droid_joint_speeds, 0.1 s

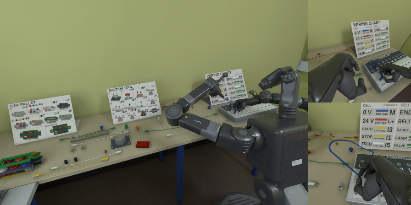R joints 89 59 -71 127 -123 59 -88, 510 -108 859, 5 59 -80, 100 -10 -1, 0, tips 18 36 106, 19 56 108, 6 44 74, -10 40 66, -21 39 60. L joints 112 48 -70 118 84 -63 83, 496 44 1014, -6 -64 -76, -100 10 0, 12, tips 17 -28 107, 17 -66 108, 6 -43 74, -10 -40 66, -21 -39 59. Torso joints 139. Base. Camera -366 682 1496, 87 -15 -46, -21 -98 -6

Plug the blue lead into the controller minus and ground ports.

[0.18, 0.04, -0.26, 0.00, -0.04, -0.13, 0.09, 1.00, 0.010, 0.014, 0.000, 0.009, -0.016, -0.008, 0.000, 0.000, 0.000, 0.000, 0.000, 0.000, 0.000, 0.000, 0.000, 0.02, 0.00, 0.01, 0.00, 0.01, -0.01, 0.00, 0.88, 0.000, 0.000, 0.000, 0.000, 0.000, 0.000, 0.000, 0.000, 0.000, 0.000, 0.000, 0.000, 0.000, 0.000, 0.000, -0.005, 0.000, 0.000, 0.00]
